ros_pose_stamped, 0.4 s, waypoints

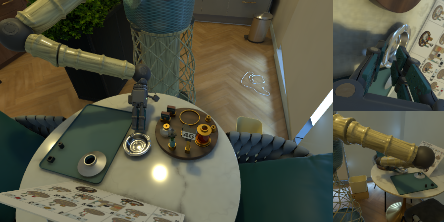R 629 -246 794, 79 -22 -58, 56 -15 82, 22. Camera 1170 -229 1431, -68 13 -72, 22 98 -3
pose: {position: {x: 0.6285, y: -0.2456, z: 0.7943}, orientation: {x: 0.706, y: 0.538, z: 0.276, w: 0.368}}
gripper: {position: 0.0218}

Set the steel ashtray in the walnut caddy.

pose: {position: {x: 0.6588, y: -0.2532, z: 0.7761}, orientation: {x: 0.706, y: 0.539, z: 0.277, w: 0.367}}
